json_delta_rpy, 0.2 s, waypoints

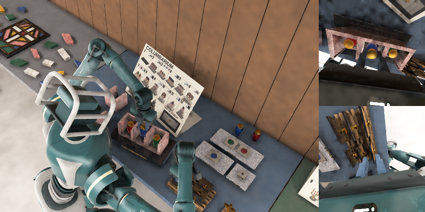R 329 -295 117, 0 0 -100, -96 -26 0, 23. L 338 7 126, 1 1 -100, 43 -90 0, 28. Base. Camera -144 -752 1308, 39 53 -75, 83 -56 4

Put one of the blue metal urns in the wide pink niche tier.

{"right": {"position": {"x": -0.1, "y": 0.0, "z": -0.1}, "rotation": {"roll": 0.0, "pitch": 0.0, "yaw": -0.1}, "grip": 0.21}, "left": {"position": {"x": -0.3, "y": 0.6, "z": -19.5}, "rotation": {"roll": -0.1, "pitch": 0.0, "yaw": 0.0}, "grip": 0.18}, "base": {"forward": 0.3, "left": 0.3, "turn_left": 0.0}}
